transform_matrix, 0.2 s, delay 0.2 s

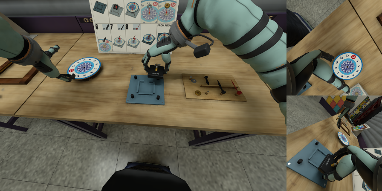R 540 -1 87, 1 0 -100, 14 99 0, 51, tips 13 7 105, 17 70 105, 3 71 105. L 526 328 116, 89 15 -42, 42 7 91, 81, tips 13 10 103, 18 -89 104, 3 -90 105. Base. Camera 272 10 329, 54 8 -84, 10 -99 -4
right matrix: -0.991 0.137 0.005 0.540 0.137 0.991 -0.005 -0.001 -0.006 -0.004 -1.000 0.087; gripper: 0.051; thumb: 0.013 0.007 0.105; index: 0.017 0.070 0.105; middle: 0.003 0.071 0.105
left matrix: -0.169 0.416 0.893 0.526 0.986 0.070 0.154 0.328 0.001 0.907 -0.422 0.116; gripper: 0.081; thumb: 0.013 0.010 0.103; index: 0.018 -0.089 0.104; middle: 0.003 -0.090 0.105
base: 0.000 0.000 0.000

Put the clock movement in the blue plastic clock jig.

right matrix: -1.000 0.007 -0.002 0.518 0.007 1.000 0.004 0.034 0.002 0.004 -1.000 0.060; gripper: 0.036; thumb: 0.014 0.028 0.102; index: 0.017 0.056 0.104; middle: 0.004 0.064 0.104
left matrix: -0.168 0.416 0.894 0.526 0.986 0.070 0.153 0.328 0.001 0.907 -0.422 0.116
